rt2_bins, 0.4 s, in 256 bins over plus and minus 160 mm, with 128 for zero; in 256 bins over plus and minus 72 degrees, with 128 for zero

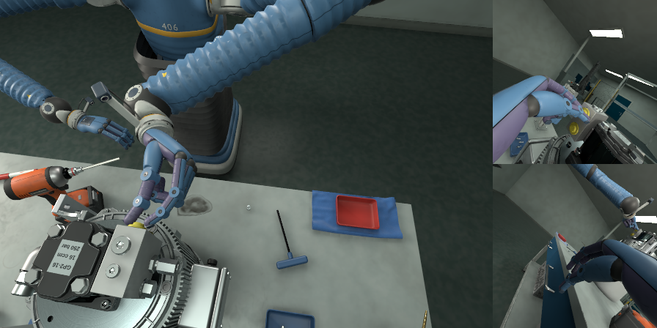R 510 -101 42, 13 60 -79, 17 77 61, 30, tips 15 19 144, 23 64 142, 6 64 142, -11 65 137. L 867 223 475, 100 -10 -2, -10 -96 -25, 4, tips 17 -28 144, 15 -59 142, 6 -34 81, -9 -32 70. Camera 955 380 837, -46 -5 -88, -13 99 1

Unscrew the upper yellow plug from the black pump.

0 128 128 128 128 128 128 190 128 128 128 128 128 128 128 128 128 128 128 128 129 128 127 128 128 128 255 128 124 127 128 130 128 128 128 129 128 128 128
